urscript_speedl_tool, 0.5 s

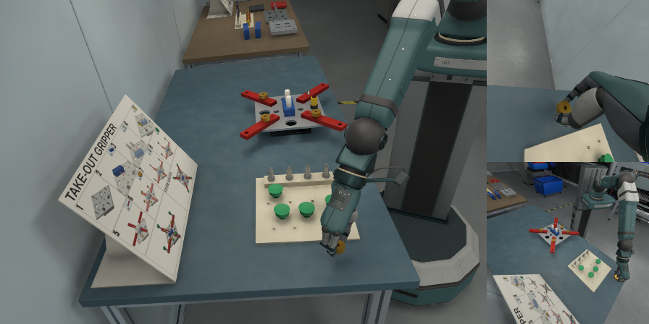R 133 594 475, 0 100 0, -66 0 -75, 15, tips 15 24 124, 15 63 125, 7 44 68. Base. Camera 642, -7 59 80, 99 11 0

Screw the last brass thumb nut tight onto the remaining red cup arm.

speedl(in_tool([-0.105, -0.181, -0.076, 0.01, 0.01, 0.17]), a=5)
rq_move(255)
set_thumb([0.000, 0.000, 0.000])
set_index([0.000, 0.000, 0.000])
set_middle([0.000, 0.000, -0.009])
set_base([0.000, 0.000, 0.000])
